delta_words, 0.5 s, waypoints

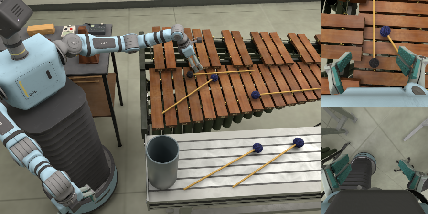R -306 972 327, 0 100 0, -66 0 -75, 120. L 194 950 1112, 50 87 7, 13 0 -99, 112. Camera 1938, 0 77 64, 100 0 0

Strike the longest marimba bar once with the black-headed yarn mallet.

R right 0 L right 11 down 50 away 3 tipaway 0 close 86
